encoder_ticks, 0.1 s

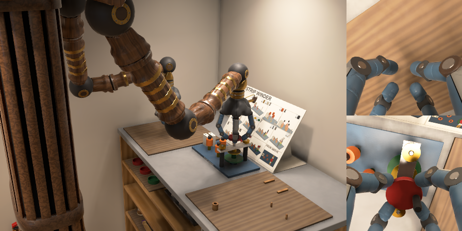R joints -10 28 -18 81 8 -107 153, 683 4 145, 0 0 -100, -57 -82 0, 51, tips 0 -36 178, 36 0 178, 0 35 178, -35 0 178. L joints 85 29 -89 105 30 -104 26, 551 392 108, 0 0 -100, -97 -25 0, 33, tips 0 26 178, 27 0 179, 0 -26 178, -27 0 179. Torso joints 604. Base. Camera -222 -1219 826, 42 83 -36, 89 -45 -1
1932,2364,1848,2972,2143,828,3791,51,0,-36,178,36,0,178,0,35,178,-35,0,178,3013,2375,1038,3243,2385,869,2344,33,0,26,178,27,0,179,0,-26,178,-27,0,179,604,0,0,2048

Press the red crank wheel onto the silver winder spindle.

1931,2361,1849,2963,2141,839,3789,36,0,-24,173,20,0,171,0,17,170,-19,0,171,3012,2375,1038,3243,2385,869,2344,33,0,26,178,27,0,180,0,-26,178,-26,0,179,604,0,0,2048
